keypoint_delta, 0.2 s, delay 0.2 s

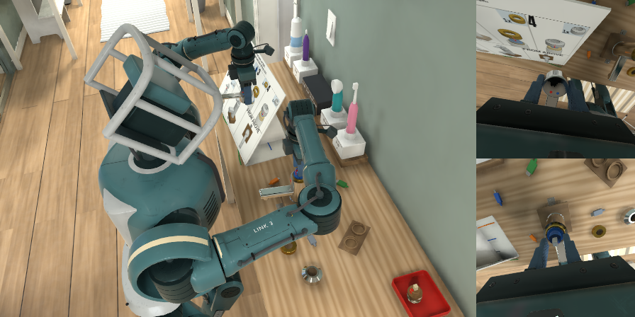R 99 898 827, 0 100 0, 21 0 -98, 30. L -44 798 1052, -1 100 0, 22 0 -98, 44. Base. Camera 1062, -6 71 70, 100 9 0

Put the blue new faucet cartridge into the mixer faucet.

R500484500 L500500500498499510502500490 B500500500
